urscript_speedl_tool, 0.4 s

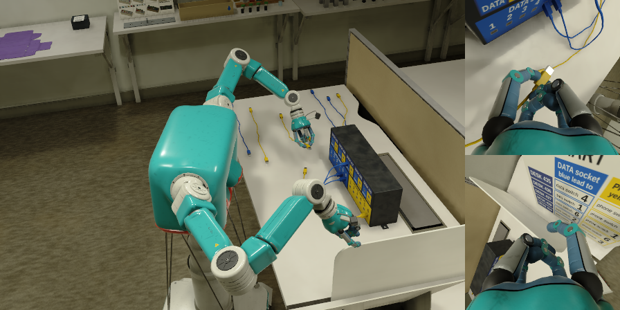R 286 989 958, 64 77 -9, -76 64 10, 0, tips 0 16 97, 19 0 123, 0 -15 74, -18 0 123. L 249 1192 1722, 25 78 -58, 31 -63 -71, 0, tips 0 -17 96, 13 0 121, 0 16 71, -11 0 120. Base. Camera 2014, -4 58 81, 100 7 0

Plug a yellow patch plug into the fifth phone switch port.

speedl(in_tool([0.000, 0.000, 0.000, 0.00, 0.00, 0.00]), a=5) # right
rq_move(255) # right
set_thumb([0.000, 0.000, 0.000]) # right
set_index([0.000, 0.000, 0.000]) # right
set_middle([0.000, 0.000, 0.000]) # right
set_ring([0.000, 0.000, 0.000]) # right
speedl(in_tool([-0.031, 0.153, 0.074, 0.01, 0.33, -0.38]), a=5) # left
rq_move(255) # left
set_thumb([0.000, 0.000, 0.000]) # left
set_index([0.000, 0.000, 0.000]) # left
set_middle([0.000, 0.000, 0.000]) # left
set_ring([0.000, 0.000, 0.000]) # left
set_base([0.000, 0.000, 0.000])
